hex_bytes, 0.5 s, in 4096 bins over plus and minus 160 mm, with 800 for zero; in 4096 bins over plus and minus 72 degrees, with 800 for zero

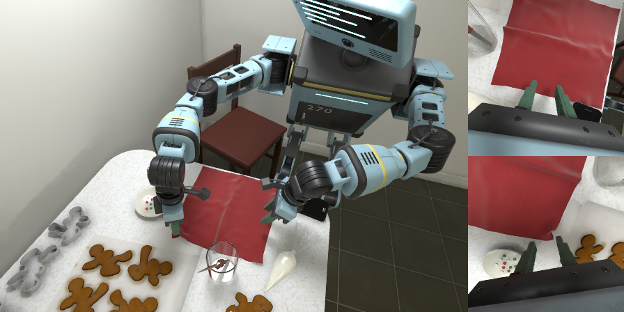R -143 673 400, -3 100 -5, 26 -4 -97, 40. L 119 660 429, -40 91 12, 28 0 96, 36. Camera 722, 2 70 71, 100 -4 0

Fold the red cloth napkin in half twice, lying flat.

8558878577FF7FE3FEA3C7D48808658027D7804ACB
